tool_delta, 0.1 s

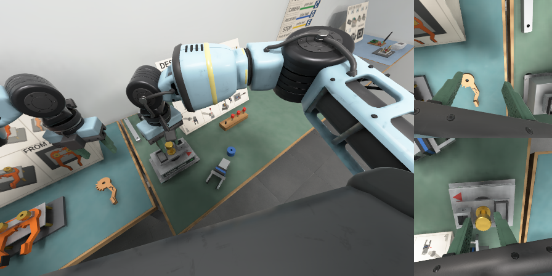R -126 375 267, 0 100 0, -71 0 -70, 38. L -344 375 238, 0 100 -1, 96 0 26, 70. Base. Head -14 52. Camera 486, 0 79 62, 100 0 0

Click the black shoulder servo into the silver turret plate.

R500500485500500499500 L505501496497503492500 B500500500
